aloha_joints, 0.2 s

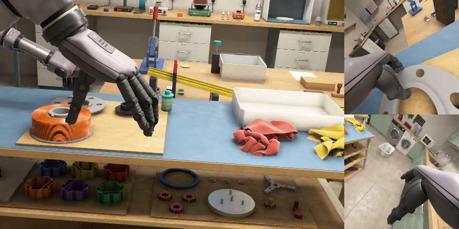R joints -44 117 120 18 -27 101, 487 -386 321, 0 0 -100, 100 0 0, 96, tips 15 -12 123, 26 105 124, 5 106 125, -16 106 122, -40 102 103. L joints -26 29 92 -8 -81 117, 208 561 33, -1 3 -100, 26 -97 -3, 56, tips 15 -11 124, 24 -81 126, 5 -83 125, -11 -40 66, -27 -38 60. Torso joints 801. Base. Camera 583 -985 557, -1 94 -35, 100 3 6
[-0.456, 0.515, 1.609, -0.145, -1.411, 2.046, 0.58, 0.015, -0.011, 0.124, 0.024, -0.081, 0.126, 0.005, -0.083, 0.125, -0.011, -0.040, 0.066, -0.027, -0.038, 0.060, -0.762, 2.046, 2.101, 0.320, -0.476, 1.765, 1.00, 0.015, -0.012, 0.123, 0.026, 0.105, 0.124, 0.005, 0.106, 0.125, -0.016, 0.106, 0.122, -0.040, 0.102, 0.103, 0.801, 0.000, 0.000, 0.000]

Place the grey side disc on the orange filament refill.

[-0.472, 0.534, 1.646, -0.128, -1.435, 2.052, 0.39, 0.017, -0.036, 0.120, 0.023, -0.072, 0.125, 0.005, -0.072, 0.123, -0.011, -0.040, 0.063, -0.027, -0.038, 0.058, -0.763, 2.047, 2.101, 0.319, -0.476, 1.768, 1.00, 0.015, -0.012, 0.123, 0.026, 0.105, 0.124, 0.005, 0.106, 0.125, -0.016, 0.106, 0.122, -0.040, 0.102, 0.103, 0.801, 0.000, 0.000, 0.000]
